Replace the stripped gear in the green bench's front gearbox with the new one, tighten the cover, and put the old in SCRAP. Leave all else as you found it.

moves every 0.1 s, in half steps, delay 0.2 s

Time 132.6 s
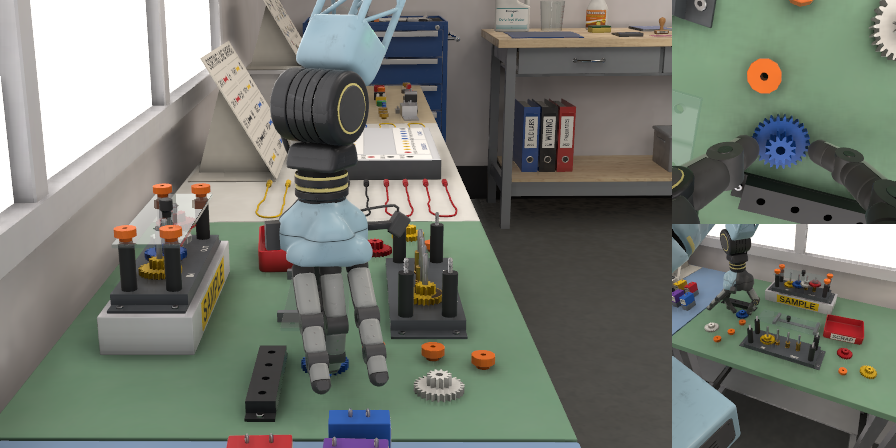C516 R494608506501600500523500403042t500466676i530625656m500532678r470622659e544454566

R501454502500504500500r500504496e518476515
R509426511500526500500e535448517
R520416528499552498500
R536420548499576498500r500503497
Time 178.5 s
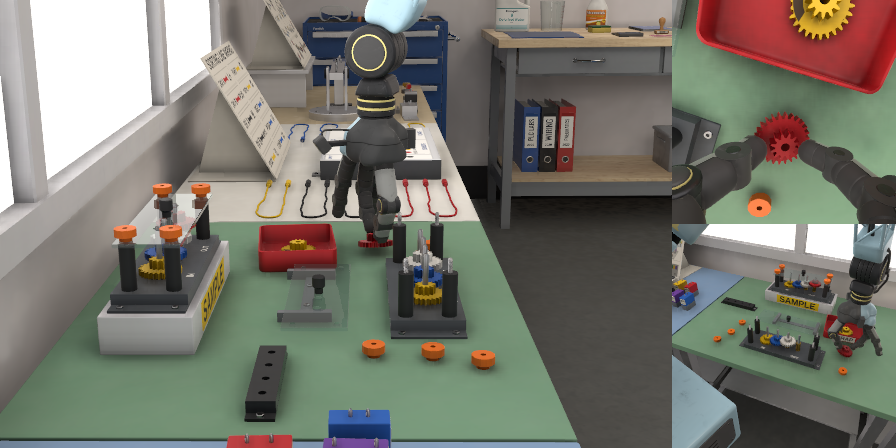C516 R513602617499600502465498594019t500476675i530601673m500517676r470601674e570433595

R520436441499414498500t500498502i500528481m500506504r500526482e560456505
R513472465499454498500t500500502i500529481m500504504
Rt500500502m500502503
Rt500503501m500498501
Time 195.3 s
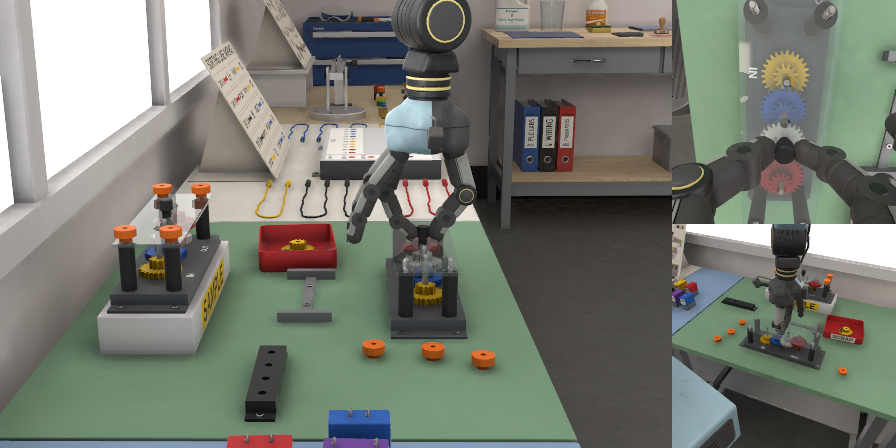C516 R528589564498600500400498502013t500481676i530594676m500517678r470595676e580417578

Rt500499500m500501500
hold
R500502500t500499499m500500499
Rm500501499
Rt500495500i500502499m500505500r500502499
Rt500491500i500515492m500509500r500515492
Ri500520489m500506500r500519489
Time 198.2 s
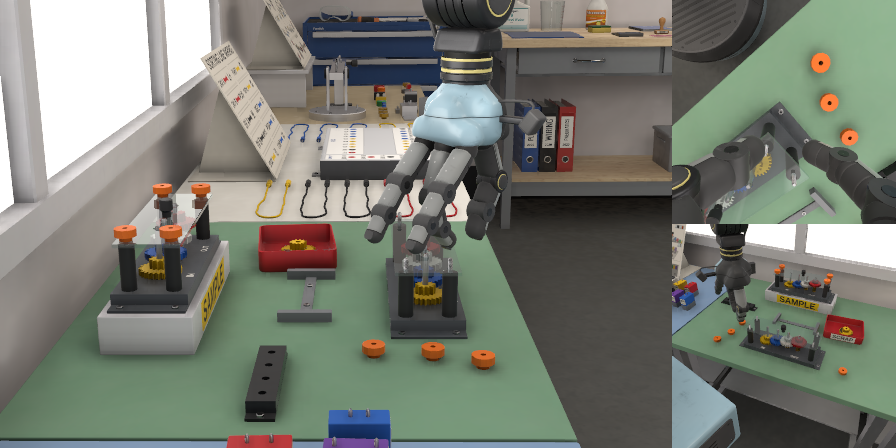C516 R536580524500600500436500423032t500471676i530624657m500526678r470624657e581413567

R514572444500446500500
R509572463500456500500e437554469
R505558481498470501500e452544479
R502540495498482501500e470528483
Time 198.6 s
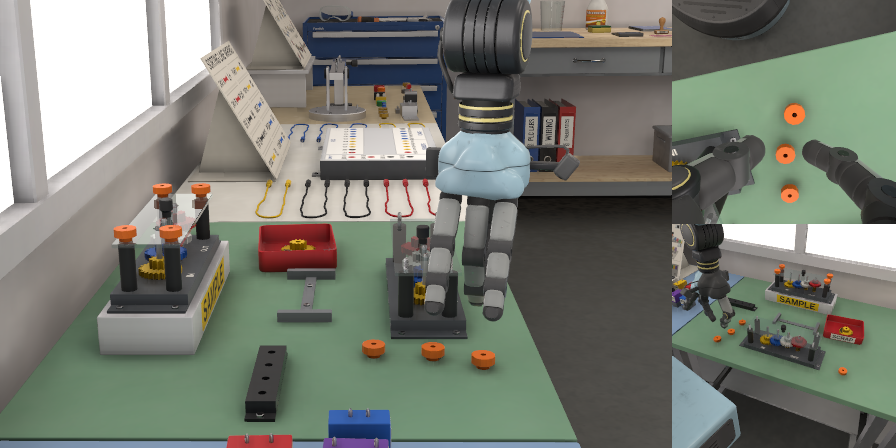C516 R540592508500600500476500403032t500471676i530624657m500526678r470624657e567422557

R500520500
hold
hold
hold
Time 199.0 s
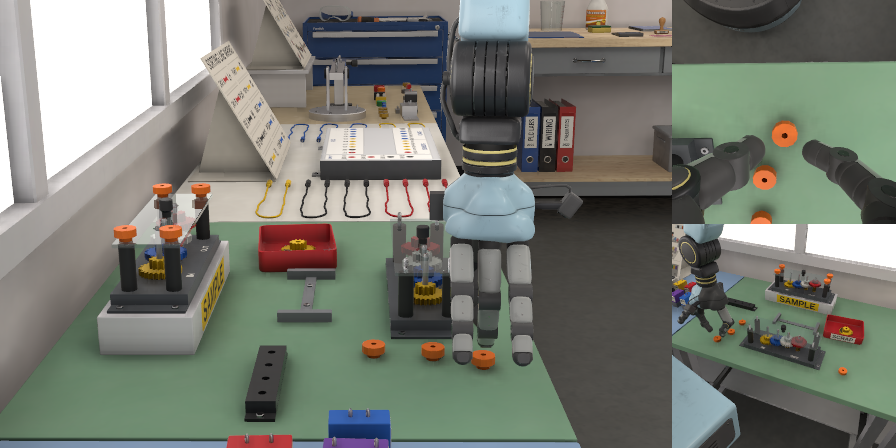C516 R540601505500600500491500400032t500471676i530624657m500526678r470624657e560429554

R500512500t500497500m500503500
R500524500
R500530500
R500528500
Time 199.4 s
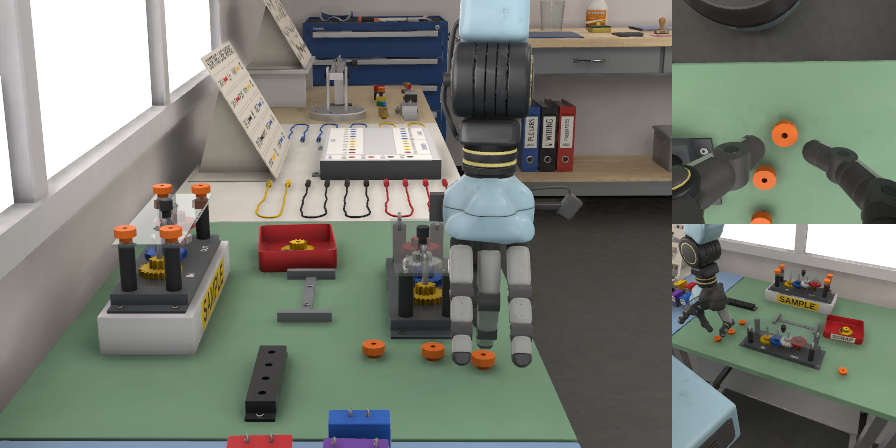C516 R540602505500600500491500400033t500471676i530624657m500527678r470624657e559430553

R502524499
R500518500
hold
hold
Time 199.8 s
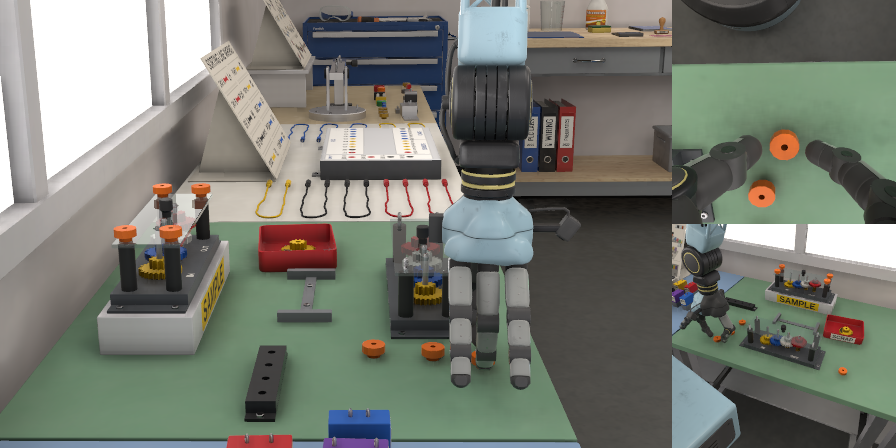C516 R540608505500600500491500400038t500468676i530624657m500529678r470624657e556433549

hold
Rt500503500m500498500
Rt500505500m500496500
hold
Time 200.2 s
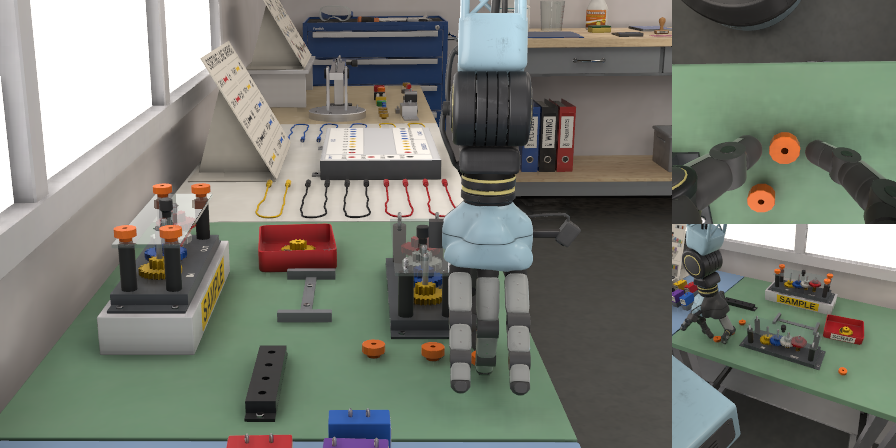C516 R540610505500600500491500400038t500468676i530624657m500529678r470624657e555434548

Rt500504500m500496500
Rt500504500m500496500
Rt500504500
Rt500504500m500496500
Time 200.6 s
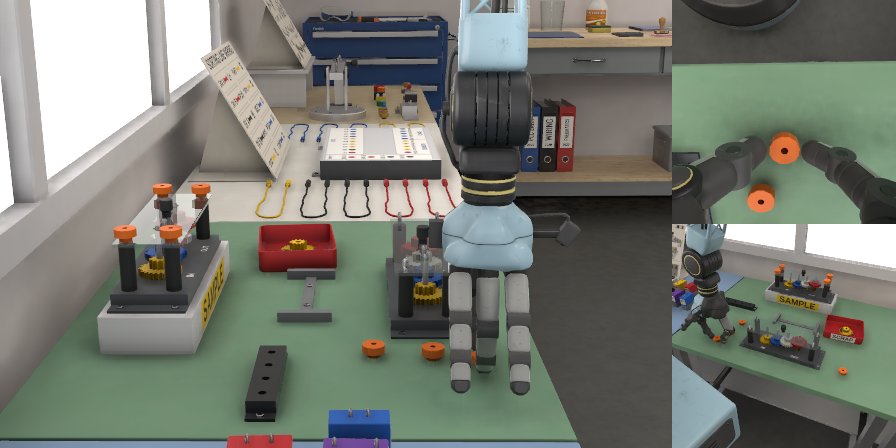C516 R540610505500600500491500400029t500473676i530624657m500525678r470624657e556434548

Rt500501500m500499500
Rt500504499i500497502m500493498r500498502
Rt500508497i500493506m500487495r500495505
Rt500511496i500492506m500483494r500493506
Ri500492506r500492506
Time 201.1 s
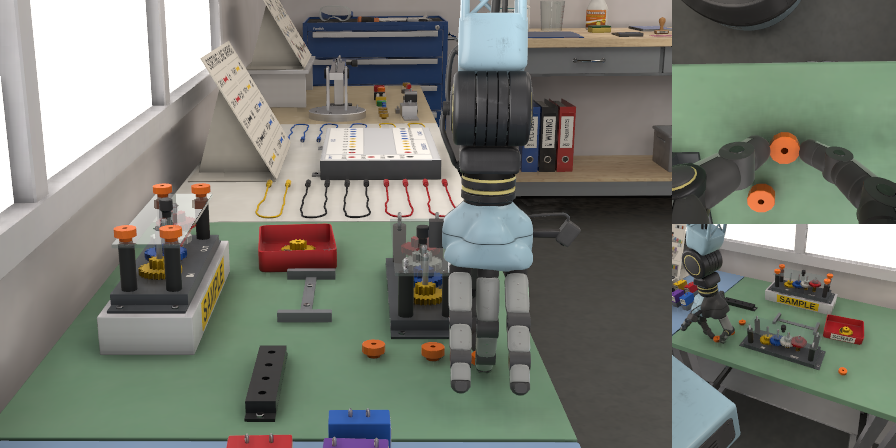C516 R540609505500600500491500400024t500476676i530623658m500523678r470624658e556434548

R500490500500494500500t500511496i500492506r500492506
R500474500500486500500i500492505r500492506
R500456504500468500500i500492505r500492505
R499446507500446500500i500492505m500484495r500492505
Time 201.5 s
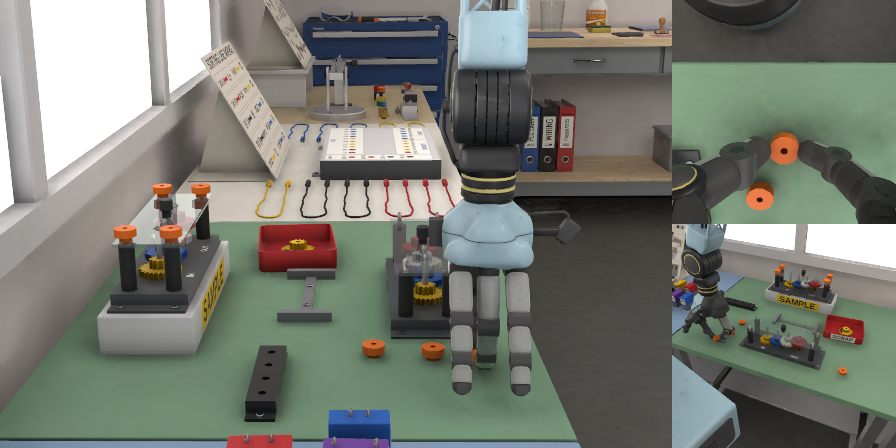C516 R540609505500600500493500400022t500477675i530614665m500521677r470615664e556434549

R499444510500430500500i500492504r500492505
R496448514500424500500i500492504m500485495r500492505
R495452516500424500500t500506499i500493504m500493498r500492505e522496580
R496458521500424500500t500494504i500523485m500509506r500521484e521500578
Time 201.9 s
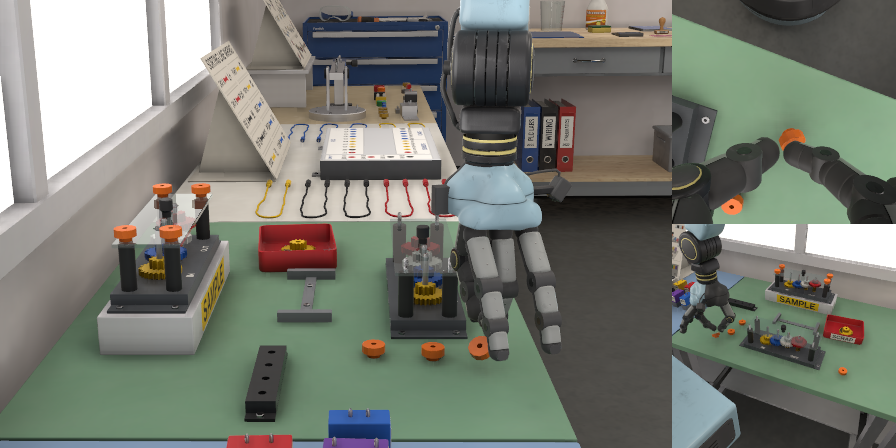C516 R540597507500600500534500406000t500485672i530603672m500508673r470605672e561429560

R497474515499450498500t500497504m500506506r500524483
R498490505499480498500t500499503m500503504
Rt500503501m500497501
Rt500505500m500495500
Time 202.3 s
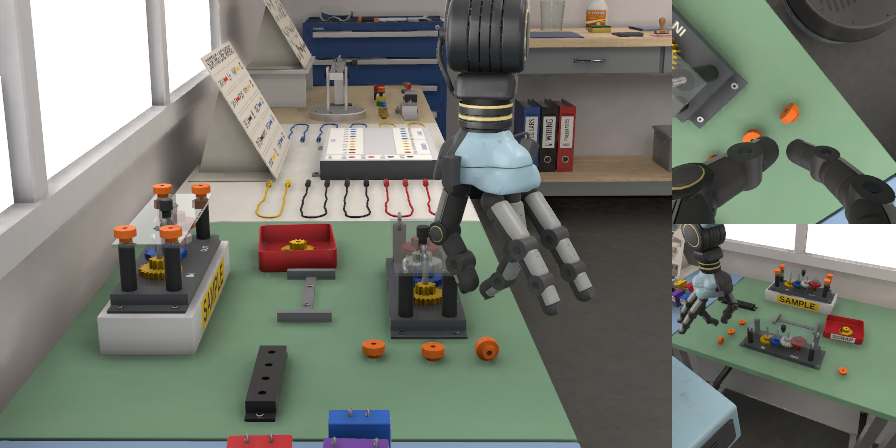C516 R539590510500600500570500429007t500483675i530621660m500513678r470621660e565428574

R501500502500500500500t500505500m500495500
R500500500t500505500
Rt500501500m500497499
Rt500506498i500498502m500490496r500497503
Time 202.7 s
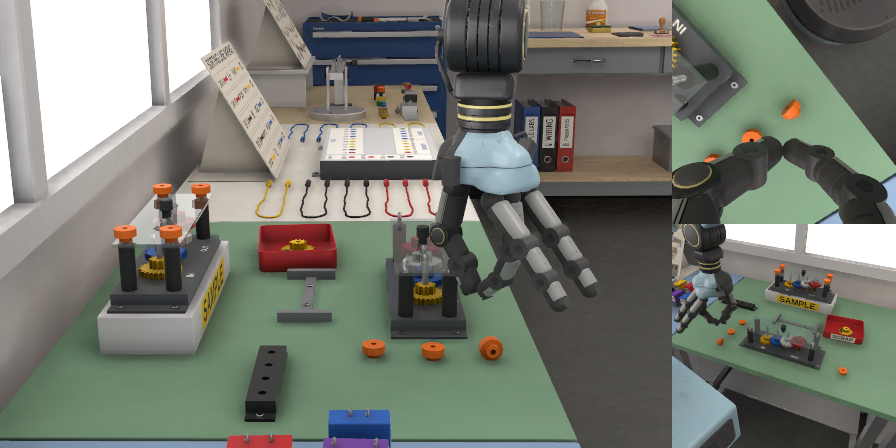C516 R539590510500600500571500429000t500487676i530624657m500508679r470624657e565429574

R504502503500494500500t500505497m500490495r500496503
R514506504500476500500t500497499i500499501m500501498r500498502
R518512504500458500500t500485500i500501499m500516500r500501499
R515518503500450500500t500480500i500502498m500523500r500503497
R508520502500450500500m500520501r500502498
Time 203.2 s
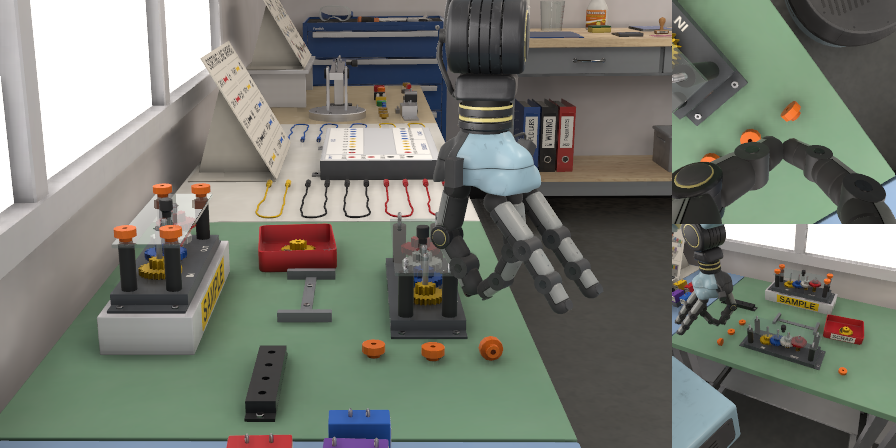C516 R540591510500600500575500434000t500488676i530623659m500507678r470621660e565429575

R505520502500450500500r500504496
R505520502500450500500i500503497r500503497
R505522502500450500500t500498500r500505496e481528515
R503524501498452501500e481530515
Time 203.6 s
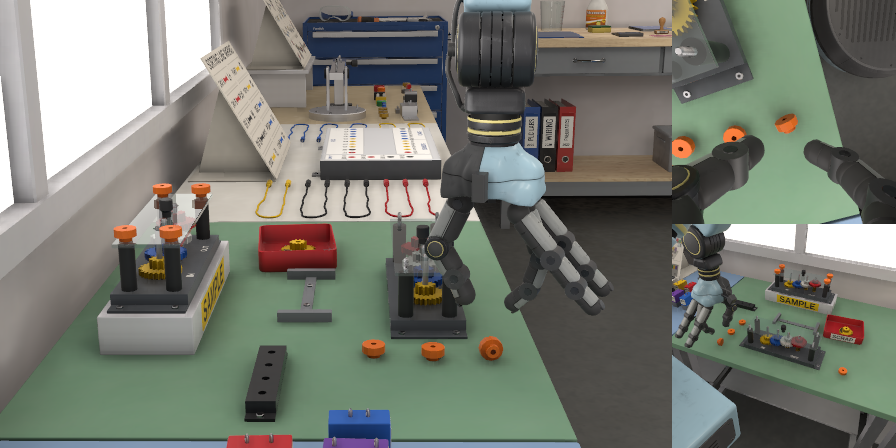C516 R543595511501600500594499466036t500469676i530622659m500529678r470621660e562433578

R503526501498454501500r500503497e481528511
R500522500501462502500e482522505
R500512500501480502500e489514501
Re497502499
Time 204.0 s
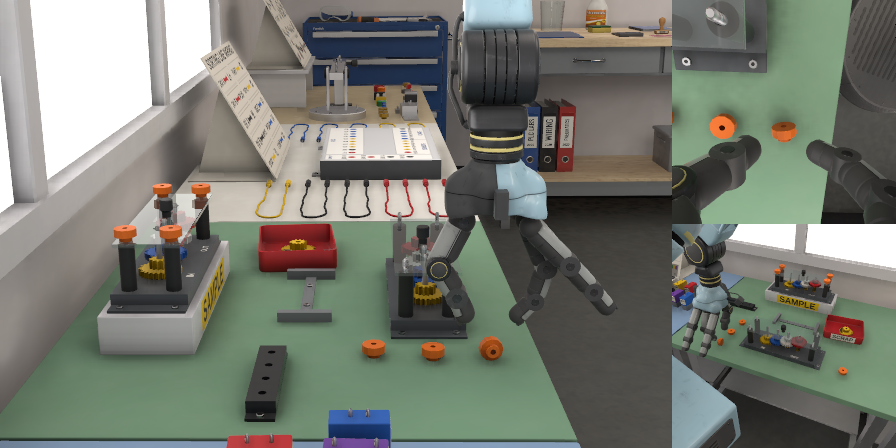C516 R543599511501600500600499496039t500468676i530622659m500530678r470625657e558439580

R500498500500500500500
hold
R500500500
R501506502495500498500t500501500m500499500
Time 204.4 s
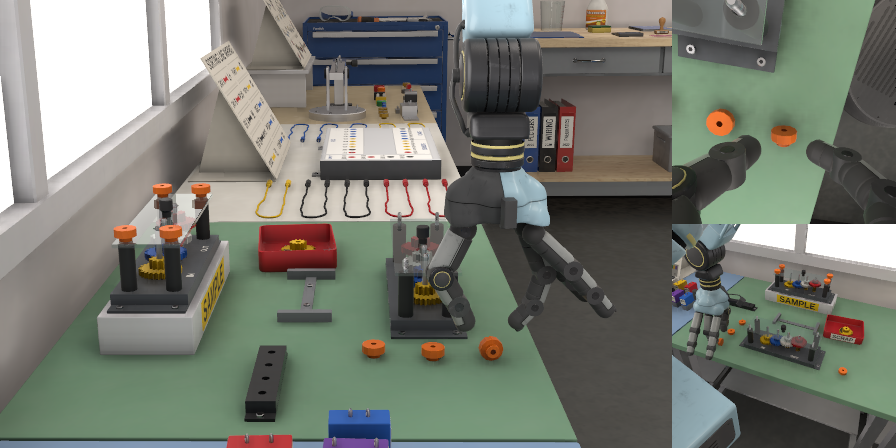C516 R543601511500600500600500510039t500468676i530622659m500530678r470624657e556441581

R500516504483500498500
R498526505473500497500
R499530507467500493500
R498528505468500495500
